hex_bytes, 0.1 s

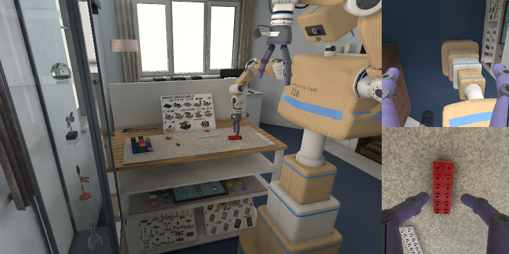R 314 578 1416, 1 100 0, 8 0 -100, 44, tips 0 -31 146, 0 29 147. L 257 96 694, -4 100 -1, -24 0 97, 126, tips 0 75 146, 0 -74 147. Base. Camera 641, 0 35 94, 100 1 0

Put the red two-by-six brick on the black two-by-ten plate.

7F27E58758057E481DA75800800800800800800800800800800800800000800800800800800800800800800
